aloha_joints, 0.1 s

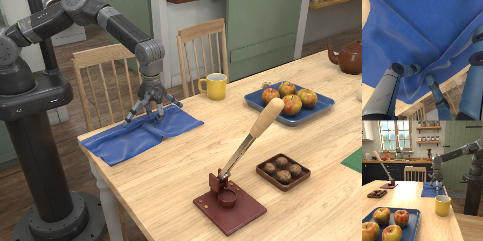R joints -70 65 -59 73 -124 -74 10, 483 362 16, -5 0 -100, -100 0 5, 19, tips 0 -17 146, 114 0 129, 0 18 146, -115 0 129. Camera 1381 -106 603, -72 47 -51, 56 82 -4
[-1.216, 1.132, -1.028, 1.277, -2.171, -1.291, 0.167, 0.13, 0.000, -0.017, 0.146, 0.114, 0.000, 0.129, 0.000, 0.018, 0.146, -0.115, 0.000, 0.129]

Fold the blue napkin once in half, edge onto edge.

[-1.206, 1.158, -1.020, 1.212, -2.167, -1.303, 0.208, 0.14, 0.000, -0.019, 0.146, 0.115, 0.000, 0.129, 0.000, 0.018, 0.146, -0.116, 0.000, 0.128]
